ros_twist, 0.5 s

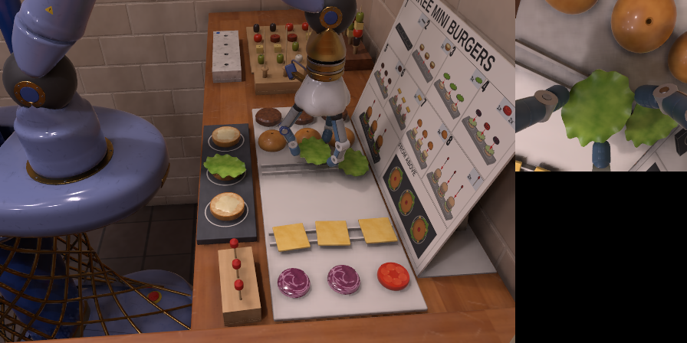R 531 20 957, 0 0 -100, 99 14 0, 63, tips 0 -40 146, 35 21 146, -33 19 147. Base. Camera 494 -612 1435, -9 76 -65, 99 10 -2

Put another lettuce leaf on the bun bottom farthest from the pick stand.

twist: {linear: {x: -0.126, y: 0.050, z: 0.005}, angular: {x: 0.01, y: 0.00, z: 0.67}}
gripper: {position: 0.048}
thumb: {thumb_x: 0.000, thumb_y: 0.000, thumb_z: 0.000}
index: {index_x: -0.001, index_y: -0.002, index_z: 0.000}
middle: {middle_x: -0.002, middle_y: 0.000, middle_z: -0.001}
cmd_vel: {linear: {x: 0.000, y: 0.000}, angular: {z: 0.000}}
